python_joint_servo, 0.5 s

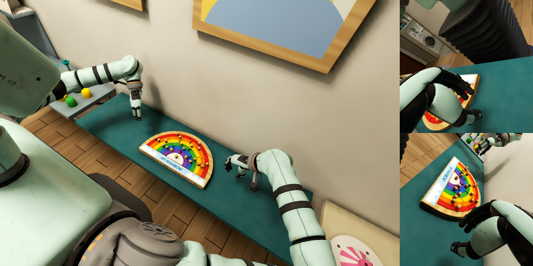R joints 36 72 -35 106 119 -70 -26, 448 -265 99, 0 0 -100, 28 96 0, 26, tips 13 20 105, 20 59 105, 6 59 106. L joints 54 50 -39 84 145 -122 -49, 462 213 100, 0 0 -100, 64 77 0, 26, tips 13 -20 104, 20 -58 106, 6 -59 105. Torso joints 236. Base. Camera 70 -300 707, 58 29 -76, 53 -85 8
right.servo_j([0.637, 1.262, -0.603, 1.854, 2.078, -1.218, -0.449])
right.gripper.move(0.026)
right.move_thumb(0.013, 0.020, 0.105)
right.move_index(0.020, 0.059, 0.105)
right.move_middle(0.006, 0.059, 0.106)
left.servo_j([0.948, 0.869, -0.688, 1.460, 2.524, -2.126, -0.852])
left.gripper.move(0.026)
left.move_thumb(0.013, -0.020, 0.104)
left.move_index(0.020, -0.058, 0.106)
left.move_middle(0.006, -0.059, 0.105)
torso.move(0.236)
base.move(0.000, 0.000, 0.000)

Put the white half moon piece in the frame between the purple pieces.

finish()
